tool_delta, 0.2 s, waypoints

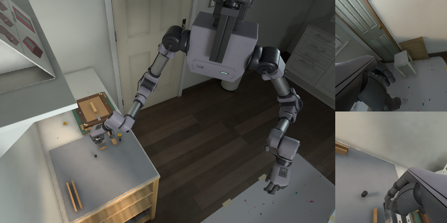R -324 1050 696, -6 100 -1, -100 -6 -5, 0, tips 14 40 125, 21 52 126, 5 44 67, -12 42 59, -27 39 54. L 555 940 421, -1 100 0, 31 1 95, 34, tips 15 -23 124, 23 -71 125, 5 -71 125, -11 -40 66, -27 -38 60. Base. Camera 1142, 6 73 68, 100 -8 0

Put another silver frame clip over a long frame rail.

R500500500t502505499i499494498m500500500r500500500l500500500 L500500500500500500501t500500500i500500500m500500499r500500500l500500499 B497497498
